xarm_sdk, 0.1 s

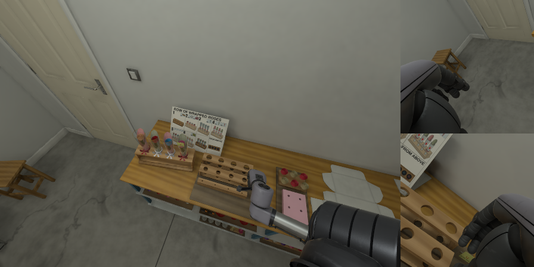R 216 -452 229, 3 -8 -100, 42 -90 9, 21, tips 15 29 124, 22 65 125, 5 65 125, -11 40 66, -27 38 60. L 476 359 333, 0 0 -100, -100 0 0, 96, tips 15 12 123, 26 -105 124, 5 -106 125, -16 -106 122, -40 -102 103. Base. Head -48 52. Camera 210 -56 1024, 41 -46 -79, -74 -67 0
right.set_servo_cartesian([216.2, -451.6, 228.9, 174.9, 0.5, 25.1])
right.set_gripper_position(186)
right.move_thumb(14.7, 28.9, 124.1)
right.move_index(22.1, 65.0, 125.4)
right.move_middle(5.0, 64.7, 125.4)
right.move_ring(-11.3, 40.2, 65.5)
right.move_little(-27.0, 37.6, 59.5)
left.set_servo_cartesian([476.0, 358.7, 333.2, 180.0, -0.1, -90.0])
left.set_gripper_position(850)
left.move_thumb(15.0, 12.0, 123.1)
left.move_index(25.9, -105.4, 124.4)
left.move_middle(5.0, -106.2, 125.3)
left.move_ring(-16.1, -106.3, 121.7)
left.move_little(-39.7, -102.0, 103.2)
base.move(0.0, 0.0, 0.0)
head.move(-48.1, 52.0)

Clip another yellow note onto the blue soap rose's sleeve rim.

right.set_servo_cartesian([179.5, -463.3, 205.2, 175.4, 0.4, 25.0])
right.set_gripper_position(188)
right.move_thumb(14.7, 27.9, 124.1)
right.move_index(22.4, 65.4, 125.2)
right.move_middle(5.0, 64.9, 125.4)
right.move_ring(-11.4, 40.2, 65.6)
right.move_little(-27.1, 37.6, 59.6)
left.set_servo_cartesian([476.0, 358.7, 333.2, 180.0, 0.0, -90.0])
base.move(0.2, 0.1, 0.0)
